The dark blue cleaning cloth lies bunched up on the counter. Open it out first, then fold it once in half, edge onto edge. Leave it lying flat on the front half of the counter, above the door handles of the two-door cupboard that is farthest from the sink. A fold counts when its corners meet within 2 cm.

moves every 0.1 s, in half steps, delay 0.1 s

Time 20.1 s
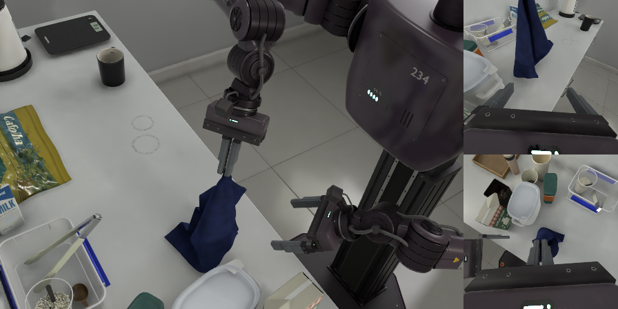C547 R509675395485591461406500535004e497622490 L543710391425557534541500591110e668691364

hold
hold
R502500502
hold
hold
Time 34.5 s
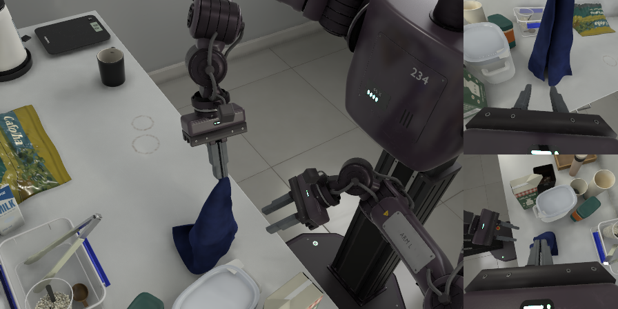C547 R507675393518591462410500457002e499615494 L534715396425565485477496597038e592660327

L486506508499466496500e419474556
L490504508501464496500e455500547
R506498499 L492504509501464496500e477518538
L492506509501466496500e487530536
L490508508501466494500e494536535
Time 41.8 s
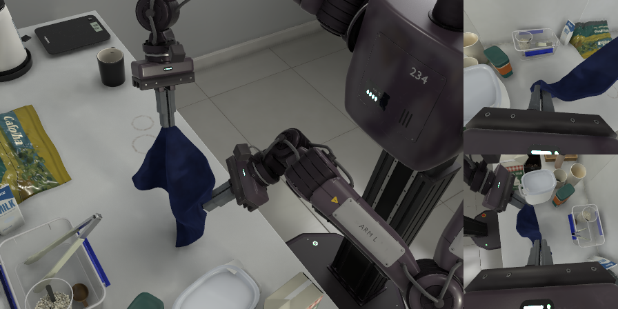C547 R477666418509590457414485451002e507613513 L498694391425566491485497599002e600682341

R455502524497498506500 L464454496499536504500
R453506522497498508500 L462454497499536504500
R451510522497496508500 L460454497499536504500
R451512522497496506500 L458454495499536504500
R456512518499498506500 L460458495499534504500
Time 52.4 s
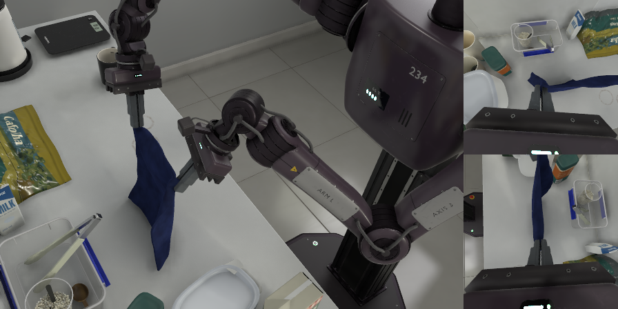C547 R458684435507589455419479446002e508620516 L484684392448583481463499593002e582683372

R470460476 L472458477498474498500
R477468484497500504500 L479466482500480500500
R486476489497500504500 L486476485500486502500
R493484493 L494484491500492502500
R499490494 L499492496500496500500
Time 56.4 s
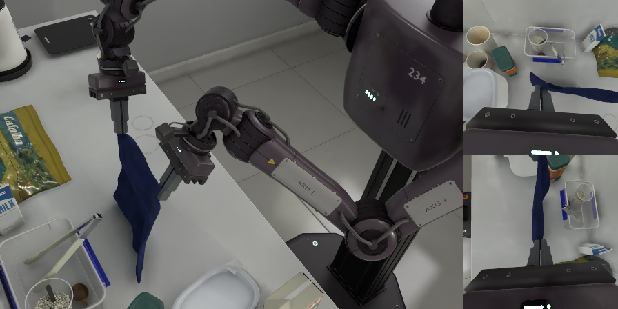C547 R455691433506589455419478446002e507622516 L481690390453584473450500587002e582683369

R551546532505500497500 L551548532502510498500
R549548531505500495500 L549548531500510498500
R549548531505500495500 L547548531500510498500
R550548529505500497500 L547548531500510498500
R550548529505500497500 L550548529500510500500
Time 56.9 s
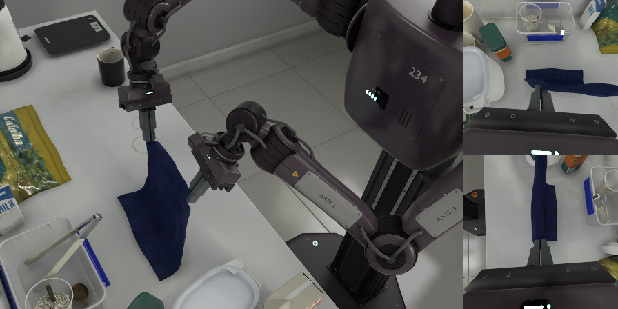C547 R469705442510591459418484445002e513626525 L494704399452585478459500591002e594691367

R547548531507500495500 L548550529500510500500
R548548529507500495500 L548550529500512498500
R546550529505500497500 L546550529502512498500
R546550529505500497500 L546550529502510498500
R546550529507500495500 L545550531500510498500
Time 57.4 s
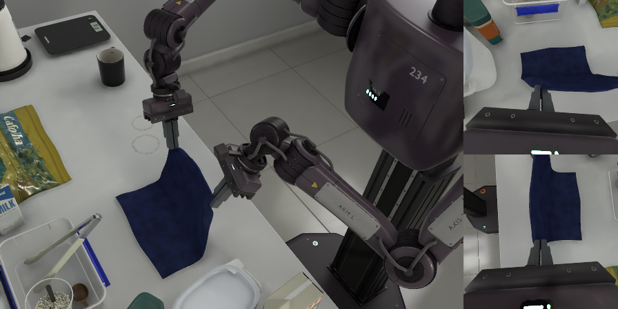C547 R481719450513592464417490445002e518629530 L507718408451586484468500595002e604695363

R546550529507500495500 L546552529500512498500
R544550528505500497500 L544550526500512498500
R540546526505500497500 L540546526500510500500
R537540521505500497500 L537542523502510500500
R533538520505500497500 L533540520502508498500
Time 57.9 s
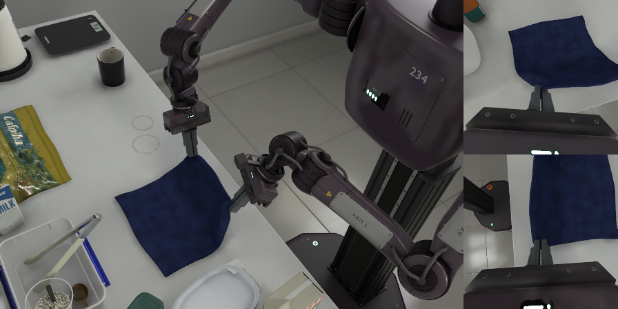C547 R493733458517593469417496445002e520631532 L519732416450586488478501597002e610696358

R531538518 L531538520500508498500
R524530514502500498500 L524530514500506500500
R518520511502500498500 L517520509500504500500
R509510506502500498500 L511510504500504500500
L506502501
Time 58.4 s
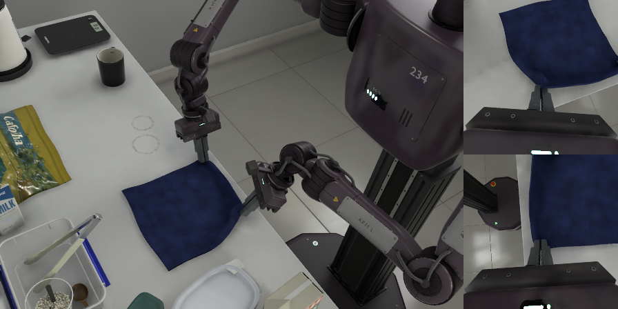C547 R499742462519594471417499445002e521632532 L525741420451587491483500599002e611695356

hold
hold
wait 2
R504498499 L502498500
hold
L500498500
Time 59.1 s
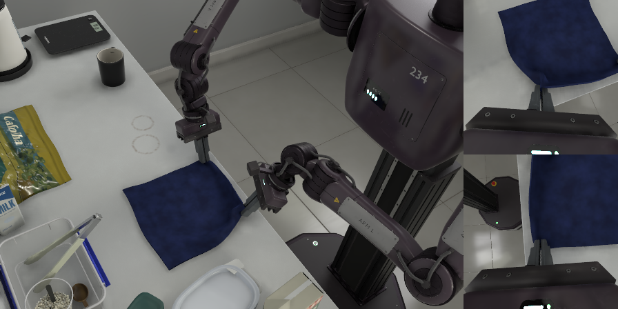C547 R499742462519594471417500445002e520632532 L525741420451587492484500599002e611695356

R502498500
hold
hold
R502498498500500500524 L504498501500500500524
hold
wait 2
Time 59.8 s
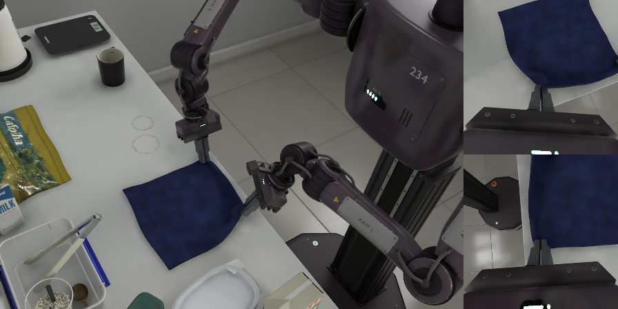C547 R499742462519594471416500445007e520632532 L525741420451587491483500599002e611695356

hold
hold
hold
hold
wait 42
R500494502 L507498493500504502500
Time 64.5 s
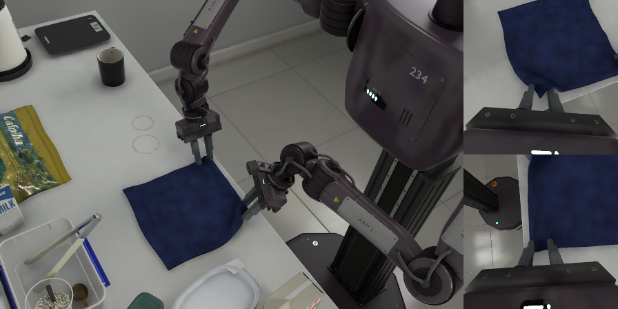C547 R499742462519594471417500445026e520632532 L525741420451587492484500599026e611695356

R496486501 L517498485502510502500e530504489
R492480501 L524498478502516502500
R489478502 L531496477502522502500
R489480504 L530494479501526504500
R491484503 L527492485501530504500
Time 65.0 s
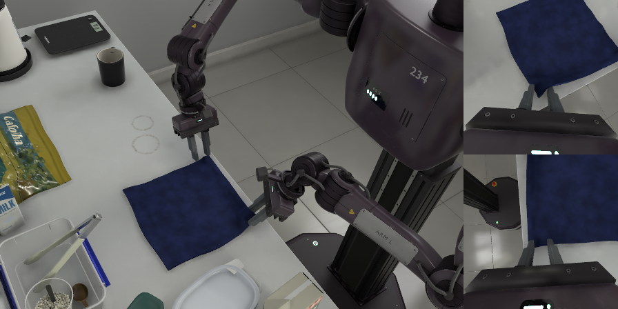C547 R496737463519594471417500445026e521631533 L531740415448585501501499600026e624696350

R494488501 L520490491501532504500
R494490501 L518488493501534504500
R496490501 L513486494501534506500
R498490500 L509486497501534506500
R498492500 L504488499501534504500
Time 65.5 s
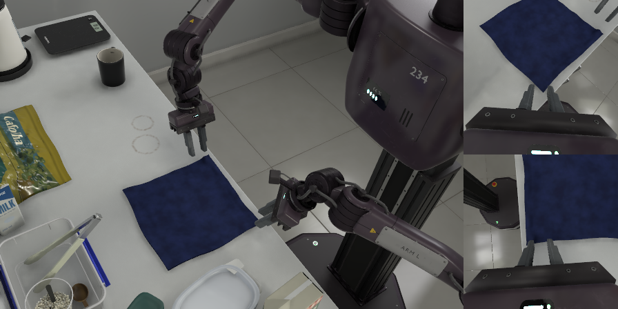C547 R494735463519594471417500445026e522631533 L534737413447583520533499594026e637697352

R498494500 L500488500503532505500
R500494500 L496488501503532505500
R500494500 L494486501501534504500
R500494500 L494486501501534504500
R500496500 L496486501501534504500
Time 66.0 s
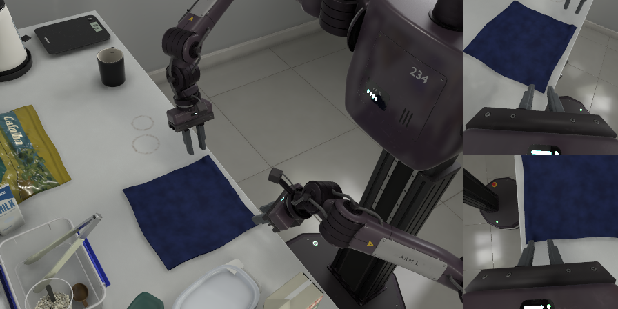C547 R493733463519594471417500445026e522631533 L533733413453580537562499579026e633698354

R502496500 L496486501502530502500
R502496500 L498490502502522502500
L498492500502514502500
hold
L502498500
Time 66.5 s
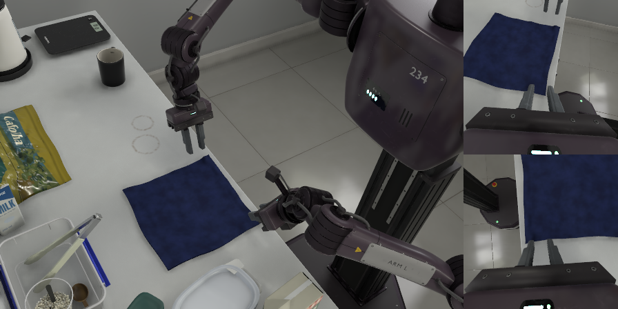C547 R493733463519594471417500445026e522631533 L532731413459579546575500566026e627697352

hold
hold
R519508497502496502500 L497512504
R536520494504492503500 L491526506
R540530493506490503500 L491536506498500500500
R532534494504492503500 L493538505
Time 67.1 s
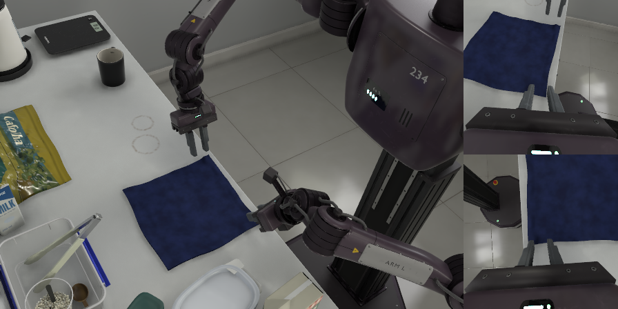C547 R498736463519595474419500442026e521631532 L530735415459579546575500566026e627697353

R519530497502496502500 L496534501
R506522499 L500524500
R502514500e487498492 L504516499
R502508500 L504508499
hold
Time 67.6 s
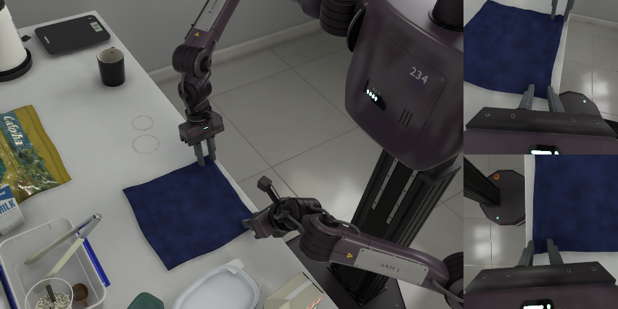C547 R500743462518595475421500439026e519632530 L529742415459579546575500566026e628698354

hold
L502502500
R504502501 L502504500
R504504501
hold
R504504501500500498490 L502504498500502500490
R504504501500500498490 L502504498500502500490
R504504501500500500490 L502504500500500500490
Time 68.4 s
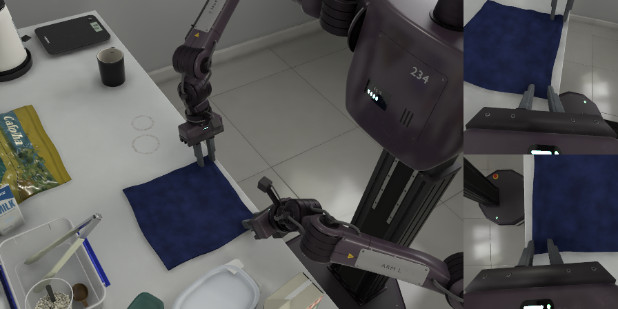C547 R500743462519595475420500439026e518632530 L529743415459579546575501566026e628698354

hold
R504504503502500500491
R504506503502500500492 L504504499498500498492
R504504501500500500492 L504504499498500498492
R504504503500500498494 L502504498500500500492
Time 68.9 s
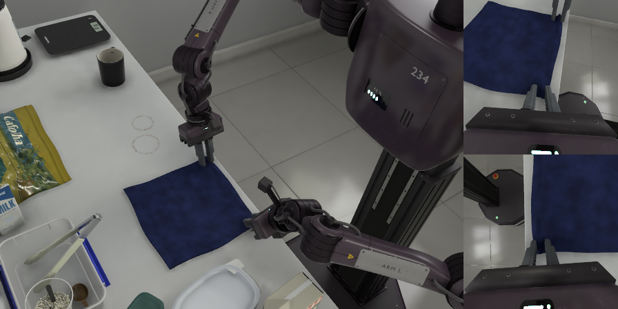C547 R500743462518595475420499439007e519632530 L529743415459579546575500566017e627698354

hold
L502504498500500498493
hold
L502504498498500500495
hold
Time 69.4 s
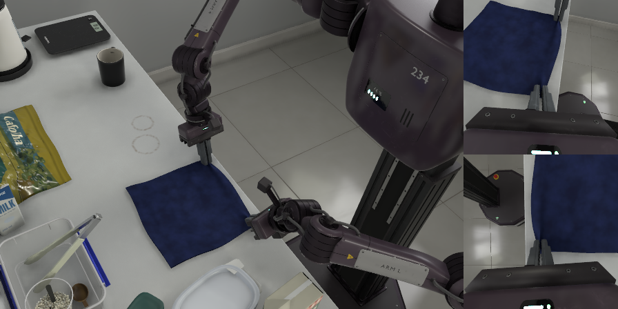C547 R500743462519595475420500439004e518632530 L529743415459579547575500566003e627698354

hold
R504504501
hold
hold
L502506498
hold
L502504498
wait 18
L502506498
hold
L504504499
hold
hold
L502506498
hold
L502504498
hold
hold
hold
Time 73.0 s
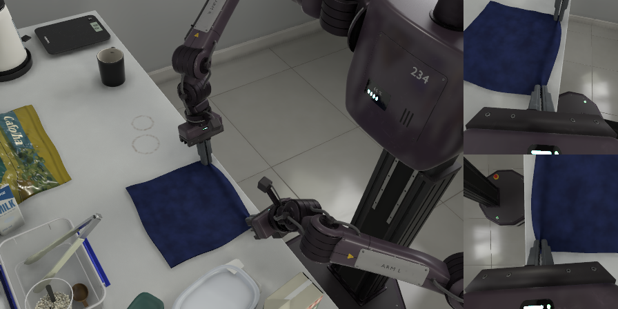C547 R500743462519595475420500439004e518632530 L529743415459579546575501566003e627698354

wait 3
R515500509 L513498506
R527492517 L526490515
R540478524 L538478525
R540466524 L540466526
R515458507 L514458511493496507500
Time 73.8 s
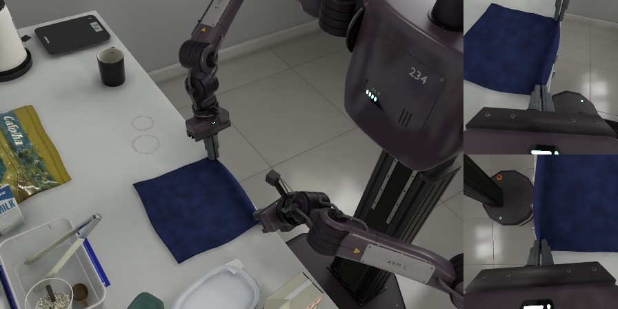C547 R507739466519595475420500439004e526631536 L536738420459579546575501566003e632698354

R480456486500502500500 L480458488484494511500
R460458474500504500500 L460462474482496511500
R453462469 L452464471482496511500
R453464469500502500500 L454464471484494511500
R459464470500504500500 L458464472484494511500
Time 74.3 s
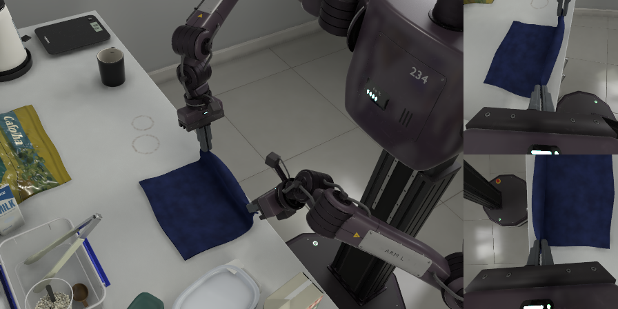C547 R497728460518595475419500441004e522630533 L525728414449580531571519568003e624697354

R468468476 L467468478486496510500
R477478484502502500500 L479478484490496508500
R489488492 L489488492495498505500
R498496498
L502498498
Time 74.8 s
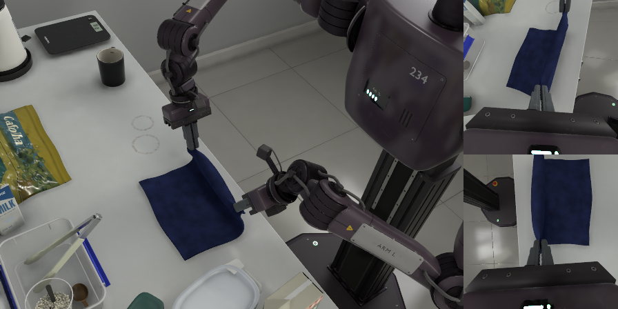C547 R491723456518595475418500443004e519630530 L520723411444579524568528568003e620696353

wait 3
L502500498
hold
hold
R491502492 L493504493495498503500
R479506484500502500500 L480508484491498506500
R466510476 L466512476488496508500
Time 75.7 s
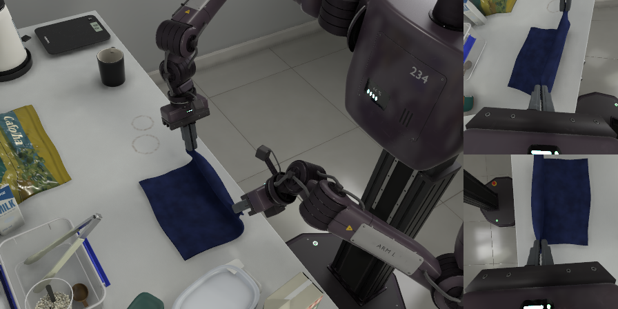C547 R489724455517595475418500443004e516630528 L517724409442579520567532567003e619695350

R457514470500502500500e463498457 L454514471486496512500
R455518469498504500500e459498456 L452518471483496513500
R455522469 L457520470485496514500
R460530474500502502500 L463526471490496508500
R466536476 L466532476
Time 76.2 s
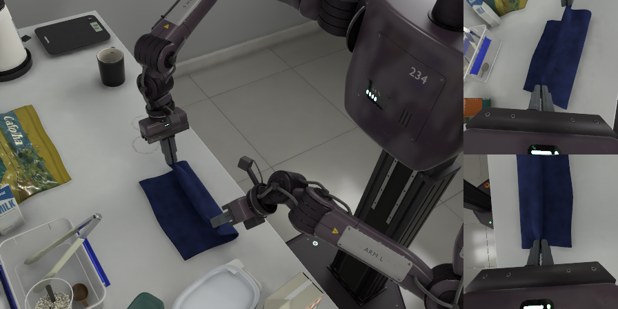C547 R476731447517595474417500445004e507630516 L504730401435575508561546565003e612689343

R469540478 L469536480
R473540481 L473536483
R482530487 L482528487
R491518492 L491514492
R498506498 L499504496
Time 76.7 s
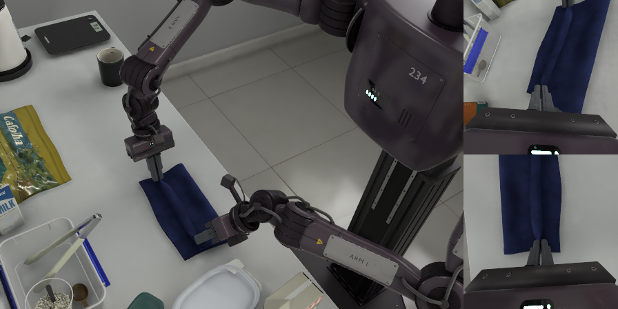C547 R469740442517595474417500445004e502634507 L497739397435575508561546565003e609688344

L502500498
hold
hold
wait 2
R502498500500500500522 L502498500500500500523
hold
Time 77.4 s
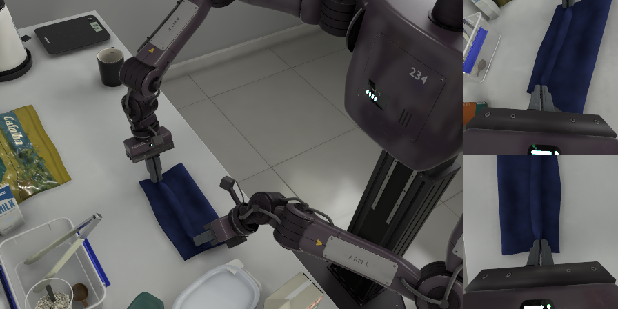C547 R469741442517595474417500445004e502634506 L497739397435575508561546565003e609688344

hold
hold
R504498499
hold
hold
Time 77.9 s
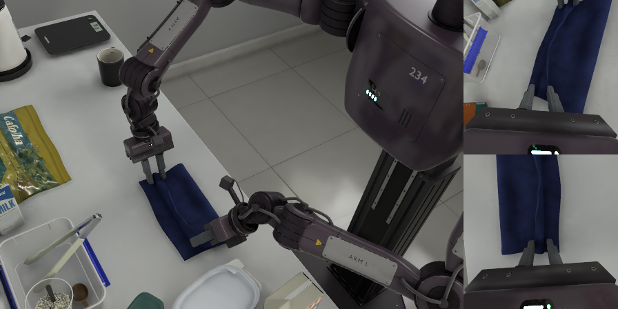C547 R469741442517595474417500445026e502634506 L497739397435575508561546565026e609688344

hold
R499490504 L505490497
R496472509 L508472489
R494454521 L523454488
R495442538 L541442489
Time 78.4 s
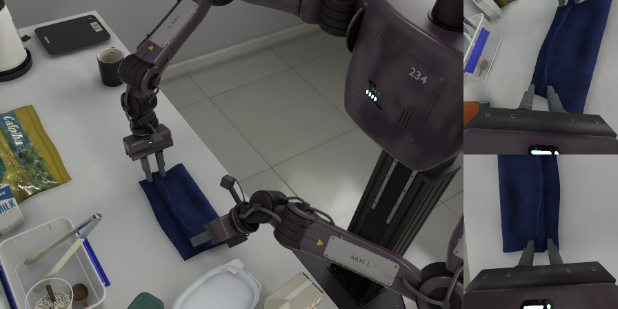C547 R468737444517595474417500445026e503632509 L498735395435575508561546565026e611688342

R497438552 L556440496
R499444561 L568446504
R503450564 L574452507
R503452564 L574454507
R504458556 L564460507e533504498
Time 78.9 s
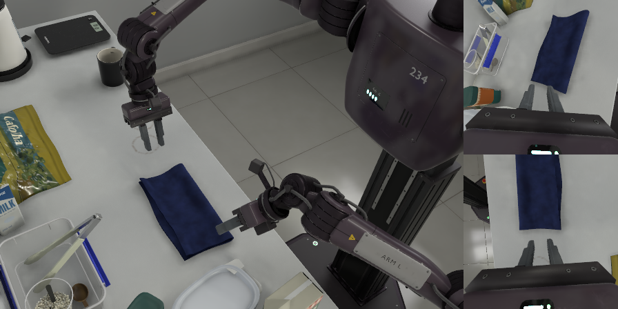C547 R467722460517595474416500445026e511628522 L515720395434575508561546565026e623690340

R502466543 L550468505
R502480525 L532480504500500500500
R503492509 L514494501
L504500499
R502498500
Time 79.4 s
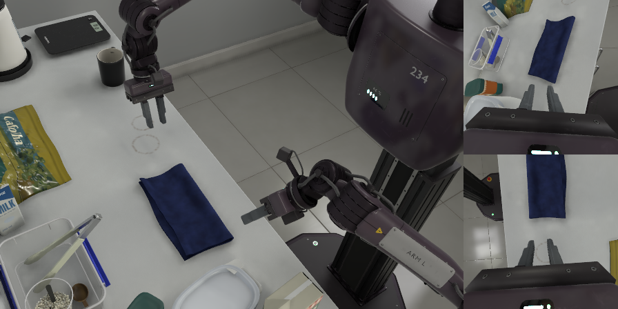C547 R467716468517595474417500445026e514627526 L524714396434575508560546565026e627690340

hold
hold
hold
L504498503
hold
hold
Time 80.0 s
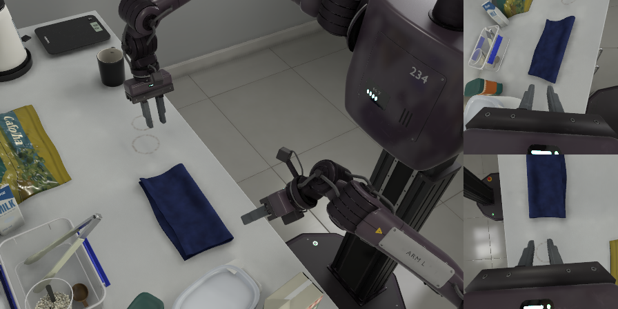C547 R467716468517595474417500445026e514627526 L524714397434575508561546565026e627690340

hold
hold
hold
hold
hold
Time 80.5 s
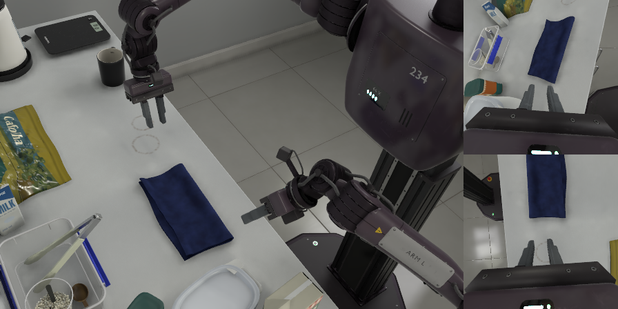C547 R467716468517595474417500445026e514627526 L524714397434575508561546565026e627690340

hold
hold
hold
hold
hold
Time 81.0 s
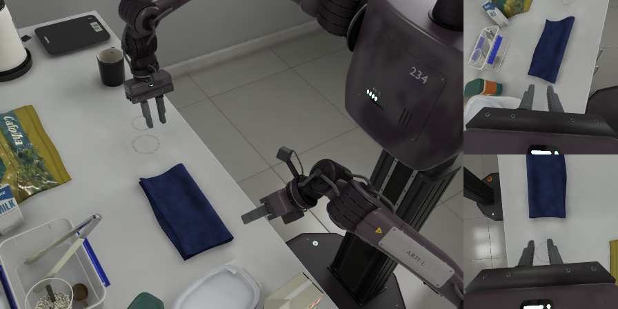C547 R467716468517595474417500445026e514627526 L524714397434575508561546565026e627690340

done
